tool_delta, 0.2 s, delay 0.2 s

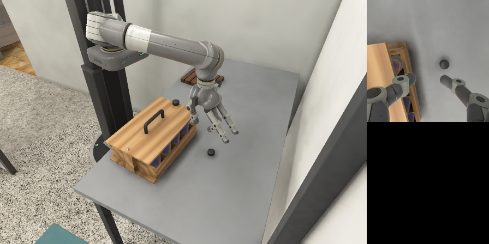R 79 606 686, 1 100 0, 75 -1 -66, 46, tips 0 -36 176, 30 125 157, 0 34 178, -30 125 157. Base. Camera 741, 0 66 75, 100 0 0

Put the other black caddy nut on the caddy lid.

R494547571497500490500t500500500i500500500r500500500
